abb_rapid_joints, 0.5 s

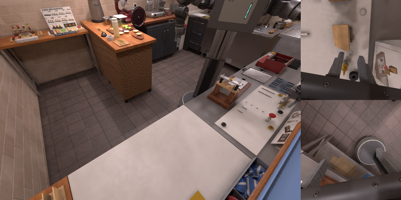R joints 120 51 -125 125 -71 9 -135, 431 -350 1186, 0 0 -100, -91 -42 0, 110. L joints 76 55 -121 71 -47 5 66, 475 545 911, 0 0 -100, 70 72 0, 32. Torso joints 940. Base. Camera 1477 -88 1580, -64 -30 -71, -44 90 0
T_ROB_R: MoveAbsJ [120.2,50.9,-124.6,124.8,-71.0,9.4,-134.8], vmax, fine, tool0;
T_ROB_R: g_MoveTo 110.0;
T_ROB_L: MoveAbsJ [76.1,55.2,-121.0,71.3,-47.1,4.9,66.2], vmax, fine, tool0;
T_ROB_L: g_MoveTo 31.9;
Set_torso [939.7];
Set_base [0.0,0.0,0.0];

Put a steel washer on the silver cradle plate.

T_ROB_R: MoveAbsJ [120.2,50.8,-124.6,124.8,-71.0,9.4,-134.8], vmax, fine, tool0;
T_ROB_L: MoveAbsJ [74.7,54.4,-120.7,69.8,-46.2,5.2,66.0], vmax, fine, tool0;
Set_base [0.1,0.0,0.0];
